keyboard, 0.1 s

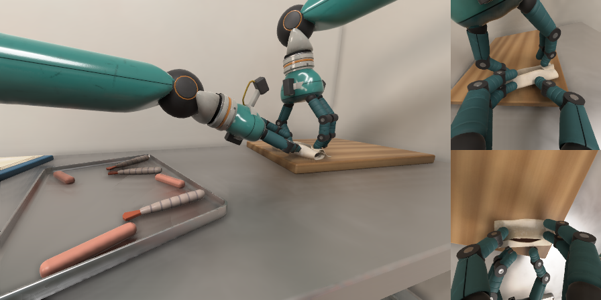R 174 62 388, 14 99 -6, 55 -13 -83, 58, tips 0 -38 146, 12 36 146, -12 37 147. L 130 62 371, 85 38 36, 28 25 -93, 28, tips 0 23 146, 12 -22 147, -12 -22 147. Base. Head -18 12. Camera 960, 0 21 98, 100 0 0

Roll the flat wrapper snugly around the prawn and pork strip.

L> f2
